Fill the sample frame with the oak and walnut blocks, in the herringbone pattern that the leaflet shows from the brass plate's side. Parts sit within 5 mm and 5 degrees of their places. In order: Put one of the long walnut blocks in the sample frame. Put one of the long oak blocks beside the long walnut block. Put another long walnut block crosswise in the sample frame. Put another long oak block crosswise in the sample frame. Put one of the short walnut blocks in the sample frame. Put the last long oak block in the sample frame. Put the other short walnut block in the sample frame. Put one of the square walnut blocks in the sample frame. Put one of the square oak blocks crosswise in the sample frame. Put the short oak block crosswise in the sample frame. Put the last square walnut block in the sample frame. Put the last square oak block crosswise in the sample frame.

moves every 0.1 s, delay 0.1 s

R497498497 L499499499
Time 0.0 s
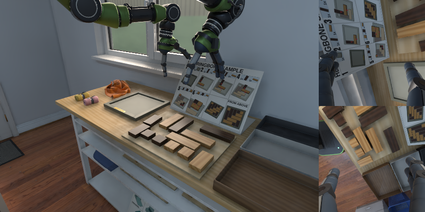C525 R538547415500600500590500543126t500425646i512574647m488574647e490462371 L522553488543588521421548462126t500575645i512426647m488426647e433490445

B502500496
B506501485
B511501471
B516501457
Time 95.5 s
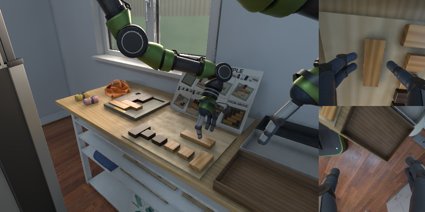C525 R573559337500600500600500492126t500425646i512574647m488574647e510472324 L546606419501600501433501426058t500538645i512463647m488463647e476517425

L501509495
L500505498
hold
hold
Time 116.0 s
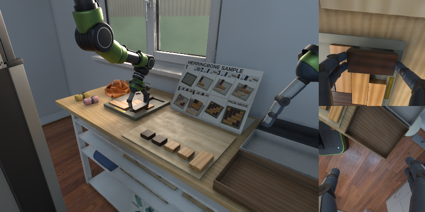C525 R572548337500600500600500492126t500425646i512574647m488574647e510461324 L472608490503600503433504426091t500554645i512446646m488446647e442515434

L499503498501500500500
L499504499
L499504499
L499504500
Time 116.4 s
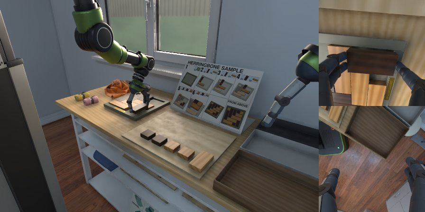C525 R572548337500600500600500492126t500425646i512574647m488574647e510461324 L472609490503600504432505427091t500554645i512446646m488446647e442515434

L499503500
hold
L500501500
hold
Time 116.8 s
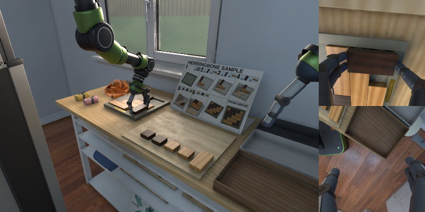C525 R572548337500600500600500492126t500425646i512574647m488574647e510461324 L472610490503600504432505427091t500554645i512446646m488446647e442515435

hold
hold
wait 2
L500499499501500499500
L499500499
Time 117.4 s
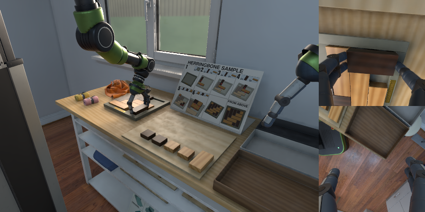C525 R572548337500600500600500492126t500425646i512574647m488574647e510461324 L473610490503600504432505427091t500554645i512446646m488446647e443515435

L499500499502500498500
L499501499502500498500
L499500498502500498500
hold
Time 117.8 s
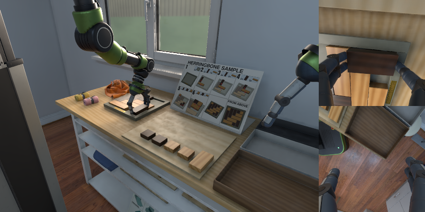C525 R572548337500600500600500492126t500425646i512574647m488574647e510461324 L473611490505600506432508427091t500554645i512446646m488446647e442515434

hold
hold
L499499500
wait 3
L499500499
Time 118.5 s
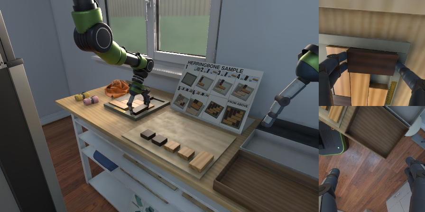C525 R572548337500600500600500492126t500425646i512574647m488574647e510461324 L473611490505600507433509427091t500554645i512446646m488446647e441515433

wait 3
Lt500491501i500508501m500507501
Lt500497500i500503500m500502500
Lt500501500i500499500m500499500
Lt500502500i500498500m500498500
Lt500503500i500497500m500497500
Lt500504500i500496500m500496500
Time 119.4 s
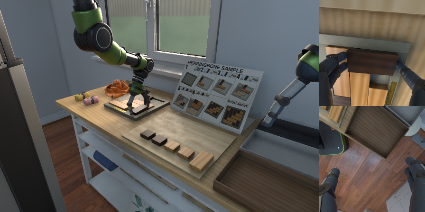C525 R572548337500600500600500492126t500425646i512574647m488574647e510461324 L473611490505600507433509427096t500556645i512444647m488444647e441515433

Lt500505500
Lt500503500
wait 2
L499497499t500495500i500504500m500504500
L499494499t500487500i500512500m500511500
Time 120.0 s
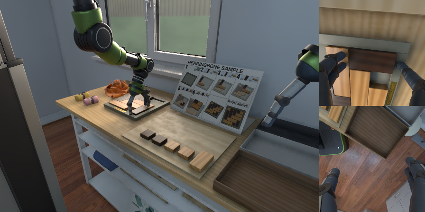C525 R572548337500600500600500492126t500425646i512574647m488574647e510461324 L473611490505600507433509427102t500560645i512441647m488441647e441515433

L499489498i500512500m500511500
L500485496t500488500i500512500m500511500
L502485487t500502500i500512500m500512500
L504487476i500510500m500511500
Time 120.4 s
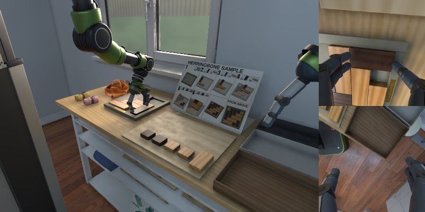C525 R572548337500600500600500492126t500425646i512574647m488574647e510461324 L473609490505600507433509427078t500547645i512453646m488452647e441515432

L507492465499500501500t500495500i500501500m500501500
L510495457t500496500i500503500m500502500
L512497450498500501500t500488500m500503500
L513498445t500498500i500505500m500505500
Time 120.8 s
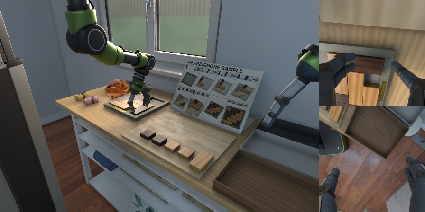C525 R572548337500600500600500492126t500425646i512574647m488574647e510461324 L475605479504600506432508427068t500545646i512461647m488460647e436516424

L514497441498500500500t500498500i500502500m500503500
L513497440498499501500t500498500i500501500
L513497439t500493499i500504499m500504499
L512498440497499501500t500499500i500501500m500501500
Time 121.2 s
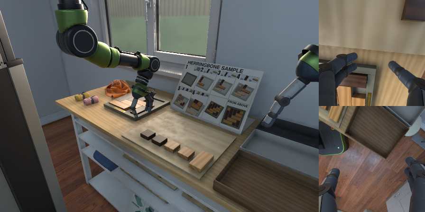C525 R572548337500600500600500492126t500425646i512574647m488574647e510461324 L480605461503600505433506426060t500541646i512464647m488464647e429516417

L512498442t500496500i500503500m500503500
L512498447t500500501i500498500m500498500
L511499453498500500500t500499500i500498500
L509501459
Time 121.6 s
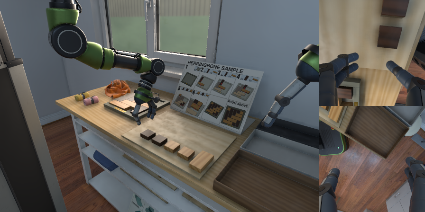C525 R572548337500600500600500492126t500425646i512574647m488574647e510461324 L483604445502600504433504426055t500537646i512466646m488466647e425516416

L507507470
L505511480
L503512490
L501510495
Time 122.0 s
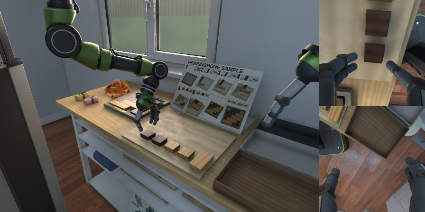C525 R572548337500600500600500492126t500425646i512574647m488574647e510461324 L486606434502600503433503426057t500537645i512464646m488464646e423516417

hold
L499503499
hold
L499500500
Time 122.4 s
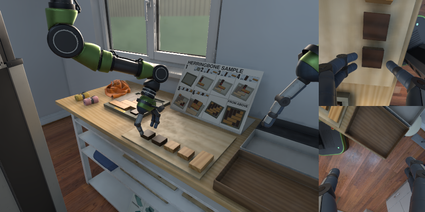C525 R572548337500600500600500492126t500425646i512574647m488574647e510461324 L487609433502600502433503426057t500537645i512464646m488463646e424516417

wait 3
L499500500t500499500
L499501500t500496500i500503500m500503500
L499503500t500499500i500500501m500501500
L499505499i500501500m500501500
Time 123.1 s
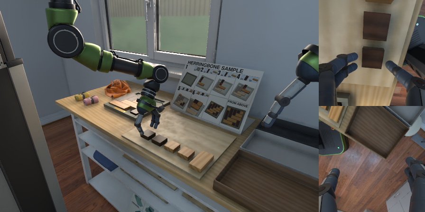C525 R572548337500600500600500492126t500425646i512574647m488574647e510461324 L486609433502600502433503426054t500535645i512465646m488464646e424516417

L499507499
L499509499
L499509500
L499508500
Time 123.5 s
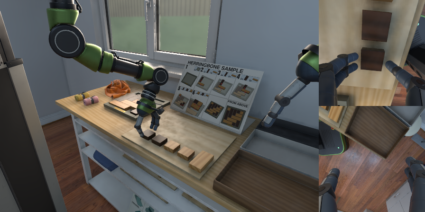C525 R572548337500600500600500492126t500425646i512574647m488574647e510461324 L486612433502600502433503426054t500536645i512466646m488465646e425516418

L499506500
L499504500
hold
L499501499
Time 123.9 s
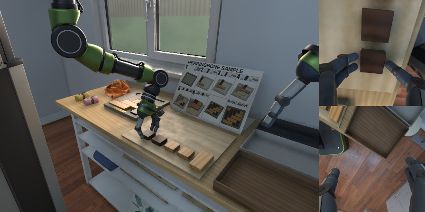C525 R572548337500600500600500492126t500425646i512574647m488574647e510461324 L486614433502600502433503426054t500536645i512466646m488465646e426516418

hold
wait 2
Lt500495500i500505500m500505500
hold
Lt500495500i500505500m500505500
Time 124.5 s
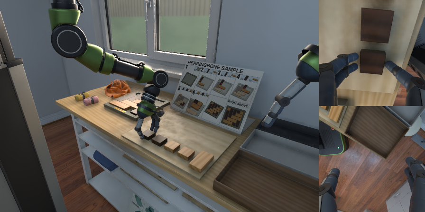C525 R572548337500600500600500492126t500425646i512574647m488574647e510461324 L486614433502600502433503426050t500534645i512468646m488467647e426516418

Lt500495500i500505500m500505500
Lt500501500i500499500m500505500
Lt500497500i500502500m500502500
Lt500493498i500505499m500504499
Lt500488497i500508498m500506498
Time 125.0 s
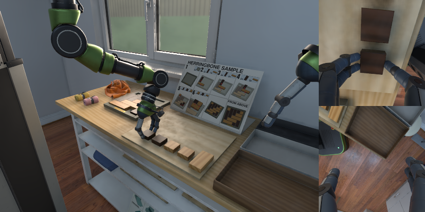C525 R572548337500600500600500492126t500425646i512574647m488574647e510461324 L486614433502600502433503426045t500532646i512470647m488470647e426516418

Lm500507498
Li500508498m500508498
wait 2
L499497500
L499495500
L499490500
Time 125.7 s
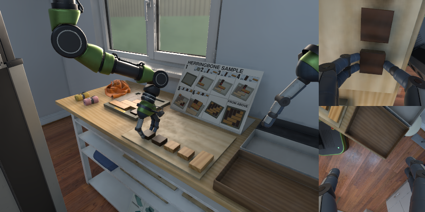C525 R572548337500600500600500492126t500425646i512574647m488574647e510461324 L486614433502600502433503426043t500530645i512470646m488470646e426516418

L499485501
L497479505
L494477511
L489482522501500499500
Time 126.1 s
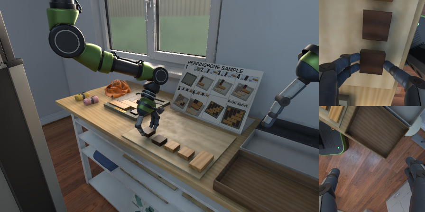C525 R572548337500600500600500492126t500425646i512574647m488574647e510461324 L486609434502600502433503426043t500530645i512470646m488470646e424516417

L484490532
L479495542501500499500
L476498549502500499500
L474499554502500499500
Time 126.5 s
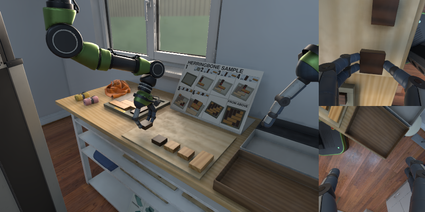C525 R572548337500600500600500492126t500425646i512574647m488574647e510461324 L482606442503600502433504426043t500530645i512470646m488470646e423515415

L473500557503500499500
L472500558503500499500
L471500559503500499500
L471500559503500499500
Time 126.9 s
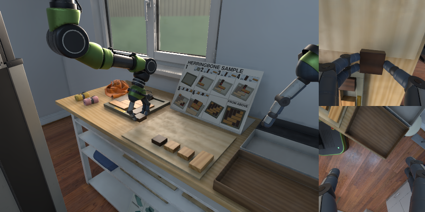C525 R572548337500600500600500492126t500425646i512574647m488574647e510461324 L475606460505600504433506426043t500530645i512470646m488470646e427516414

L472500557503500499500
L474500553
L476499548502501499500
L479499542
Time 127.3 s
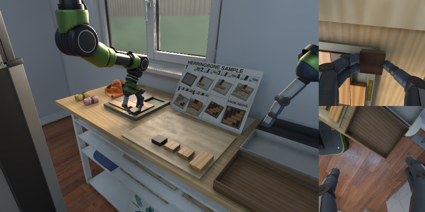C525 R572548337500600500600500492126t500425646i512574647m488574647e510461324 L467606478507600506433509426043t500530645i512470646m488470646e433516419

L482499536
L486501529
L489502522
L493504514
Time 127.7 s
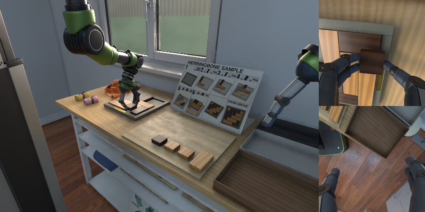C525 R572548337500600500600500492126t500425646i512574647m488574647e510461324 L461606490508599507433510426043t500530645i512470646m488470646e436516426

L496504506
L498503502
hold
hold
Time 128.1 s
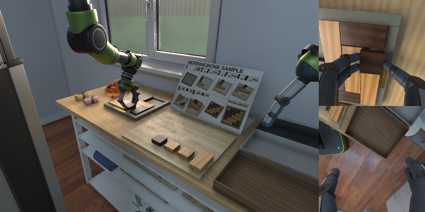C525 R572548337500600500600500492126t500425646i512574647m488574647e510461324 L459608494508599507433510427043t500530645i512470646m488470646e437516430

hold
L499500499501499500500
L499501499502499499500
L499502499
L499503499503500499500
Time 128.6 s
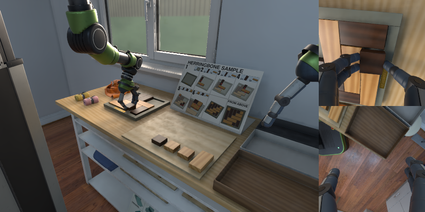C525 R572548337500600500600500492126t500425646i512574647m488574647e510461324 L459608494507599508433511426043t500530645i512470646m488470646e437516429

L499504499502500498500
L499505498502500498500
L499505499
L499504499
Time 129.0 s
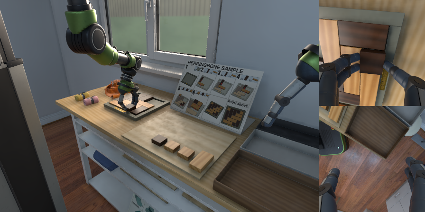C525 R572548337500600500600500492126t500425646i512574647m488574647e510461324 L459610494509599510434514426043t500530645i512470646m488470646e437516428

hold
hold
hold
L499500499
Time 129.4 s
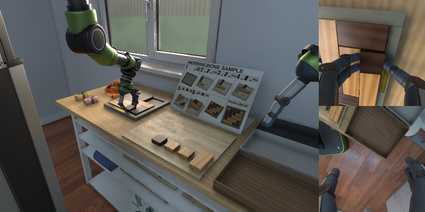C525 R572548337500600500600500492126t500425646i512574647m488574647e510461324 L459611494510599511434514426043t500530645i512470646m488470646e437516428

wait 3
Lt500493499i500506499m500506499
Lt500498500i500502500m500502500
Lt500501500i500499500m500499500
Lt500502500i500498500m500498500
Lt500503500i500497500m500497500
Lt500504500i500496500m500496500
Li500497500
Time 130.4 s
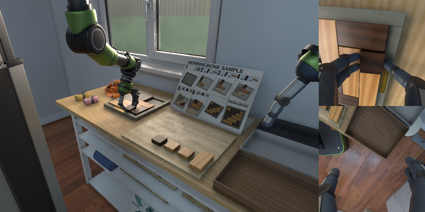C525 R572548337500600500600500492126t500425646i512574647m488574647e510461324 L459611494510599511434514426048t500533645i512467647m488467647e437516428

Lt500503500m500498500
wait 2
L499497500t500502500i500499500
L500494500
L500489499m500499500
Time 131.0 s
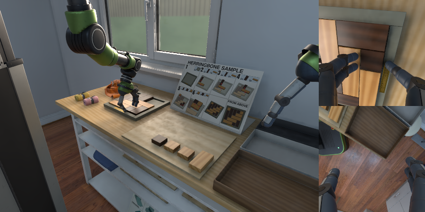C525 R572548337500600500600500492126t500425646i512574647m488574647e510461324 L459610494510599511434514426054t500536645i512465646m488465647e437516428

L501484496
L506485488
L512488479
L518492469
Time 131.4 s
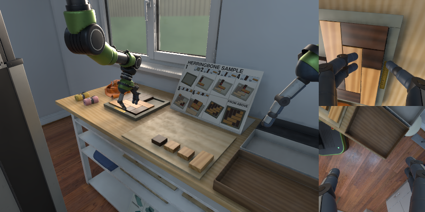C525 R572548337500600500600500492126t500425646i512574647m488574647e510461324 L461606492510599511434514426055t500537645i512465646m488465647e436516425

L523495462499500501500
L527497455
L530498450498500501500
L531498448498500501500
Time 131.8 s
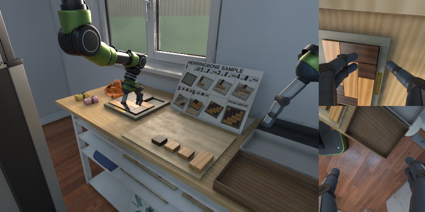C525 R572548337500600500600500492126t500425646i512574647m488574647e510461324 L467605482509599510434513426055t500537645i512465646m488465647e433516420

L532498447497500501500
L532498447
L531499447497500501500
L531499447497500501500
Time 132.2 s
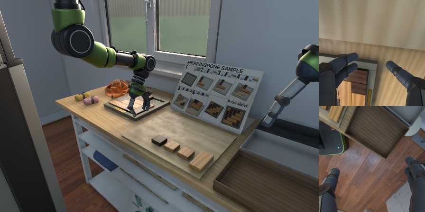C525 R572548337500600500600500492126t500425646i512574647m488574647e510461324 L477605466507599509433511426055t500537645i512465646m488465647e429516416

L532499447497500501500
L532499447497500501500
L532499447497500501500
L532498447497500501500
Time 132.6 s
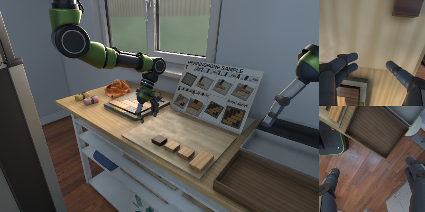C525 R572548337500600500600500492126t500425646i512574647m488574647e510461324 L487604449505600507433508426055t500537645i512465646m488465647e427516417

L532498447497500501500
L533498448497500501500
L532499448
L531499450497500500500
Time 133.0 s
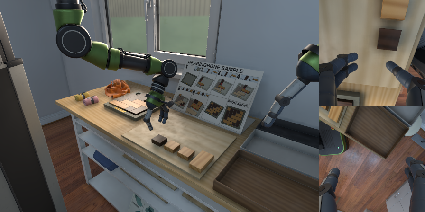C525 R572548337500600500600500492126t500425646i512574647m488574647e510461324 L499604431503600504433505426055t500537645i512465646m488465647e432516421

L528499453
L526500458498500500500
L522502464
L516507474
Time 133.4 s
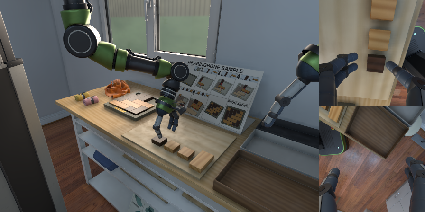C525 R572548337500600500600500492126t500425646i512574647m488574647e510461324 L508604416502600503433504426055t500537645i512465646m488464647e439516421

L510511484
L505512492
L502510497
L500506499
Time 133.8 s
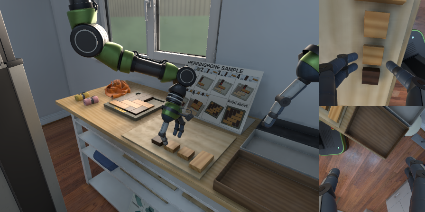C525 R573548337500600500600500492126t500425646i512574647m488574647e510461324 L511607411502600502433503426055t500537645i512465646m488464647e442516421

hold
hold
L499500499
hold
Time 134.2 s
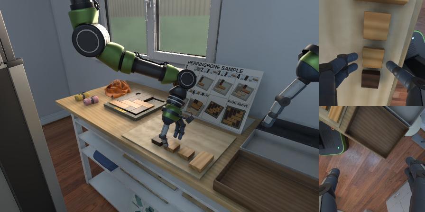C525 R572548337500600500600500492126t500425646i512574647m488574647e510461324 L511609411502600502433503426055t500537645i512465646m488464647e443516421

hold
L499500499
L499501499
L499503499
L500505499
L500507499
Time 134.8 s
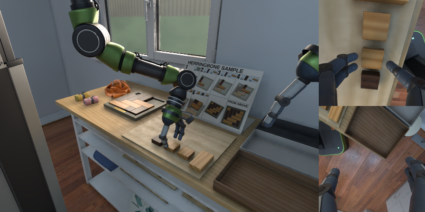C525 R572548337500600500600500492126t500425646i512574647m488574647e510461324 L511610411502600502433503426055t500537645i512465646m488464647e444516421

L499508499
L499508499
L499507499
L499506499
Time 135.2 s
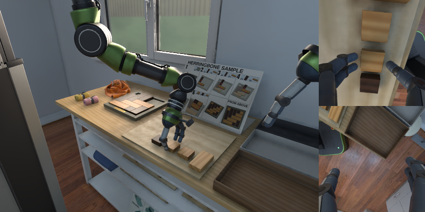C525 R573548337500600500600500492126t500425646i512574647m488574647e510461324 L511612410502600502433503426055t500537645i512465646m488464647e445516421

L499504500
L499503500
L499501500
hold
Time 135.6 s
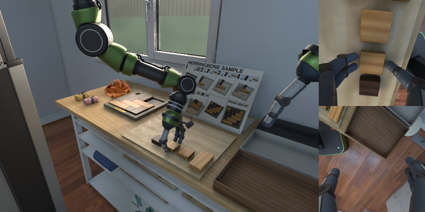C525 R573548337500600500600500492126t500425646i512574647m488574647e510461324 L511614410502600502433503426055t500537645i512465646m488464647e446515421

hold
Lt500496500i500504500m500504500
Lt500495500i500505500m500505500
Li500505500m500505500
Lt500496500i500505500m500505500
Lt500496500i500505500m500505500
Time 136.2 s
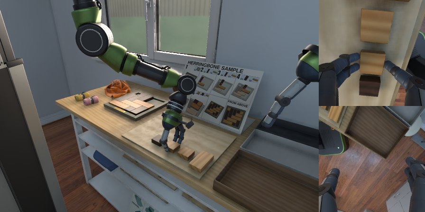C525 R572548337500600500600500492126t500425646i512574647m488574647e510461324 L511614410502600502433503426046t500532645i512469647m488469647e446515421

Lt500501500i500500501m500501500
Lt500497499i500502499m500502499
Lt500493499i500505499m500505499
Lt500489498i500508498m500507498
hold
Li500508498m500508498
Lm500508499
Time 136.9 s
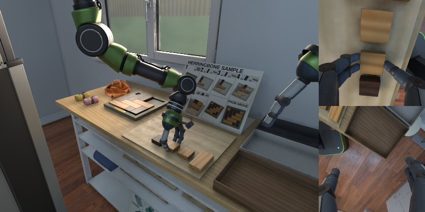C525 R573548337500600500600500492126t500425646i512574647m488574647e510461324 L511614410502600502433503426043t500531645i512470647m488471646e446515421

hold
hold
L499497500
L499495499
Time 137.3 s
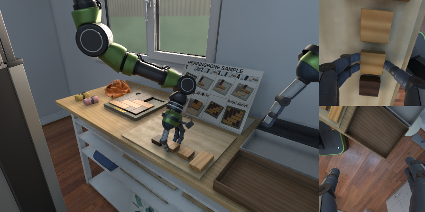C525 R572548337500600500600500492126t500425646i512574647m488574647e510461324 L511614410502600502433503426043t500531645i512471646m488471647e446515421

L499490500
L499484500
L497478504
L495475510
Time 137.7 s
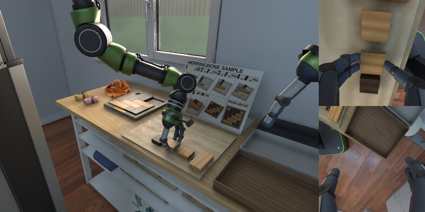C525 R573548337500600500600500492126t500425646i512574647m488574647e510461324 L511611410502600502433503426043t500531645i512471646m488471647e445516421

L492480521500503500500
L489486533500505500500
L485491544501509500500
L482493552501512500500
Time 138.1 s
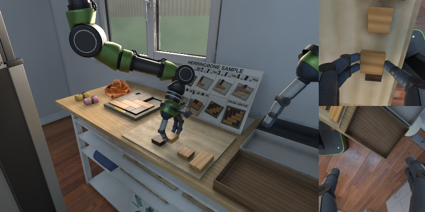C525 R572548337500600500600500492126t500425646i512574647m488574647e510461324 L509605418503600502431503428043t500531645i512471646m488471647e440516422

L480494557501516499500
L479494560501518499500
L478494561501520500500
L477495562502521500500
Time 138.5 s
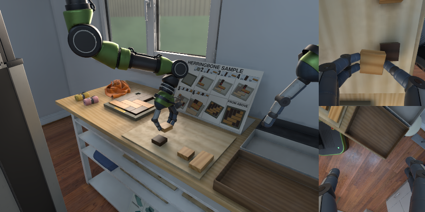C525 R572548337500600500600500492126t500425646i512574647m488574647e510461324 L504603433504600501421504439043t500531645i512471646m488471647e438516422

L478495562502522500500
L478495562502523500500
L478495562501524499500
L478495563501525499500
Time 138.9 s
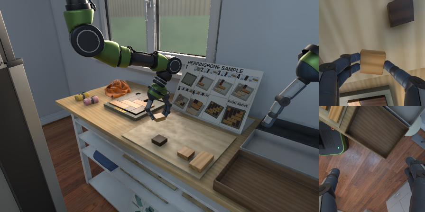C525 R572548337500600500600500492126t500425646i512574647m488574647e510461324 L498602453505600501409505458043t500531645i512471646m488471647e438516423

L477495563502525499500
L477495563502526500500
L477495562502526500500
L478494561501526500500
